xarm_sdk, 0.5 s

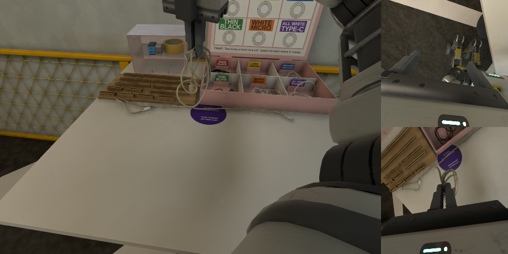R 413 -325 223, 15 -17 -97, -92 -38 -8, 7. L 234 330 411, 0 0 -100, 0 -100 0, 110. Base. Head -40 42. Camera 104 -53 363, 57 -48 -67, -64 -77 0
right.set_servo_cartesian([413.2, -325.4, 223.3, -175.6, -12.3, -68.4])
right.set_gripper_position(53)
left.set_servo_cartesian([233.8, 330.1, 411.3, 179.9, -0.1, 0.1])
left.set_gripper_position(850)
base.move(0.0, 0.0, 0.0)
head.move(-39.9, 42.0)

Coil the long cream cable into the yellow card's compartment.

right.set_servo_cartesian([430.8, -445.4, 244.4, -177.6, -31.1, -54.4])
right.set_gripper_position(47)
left.set_servo_cartesian([233.6, 329.7, 411.3, 179.9, -0.1, 0.1])
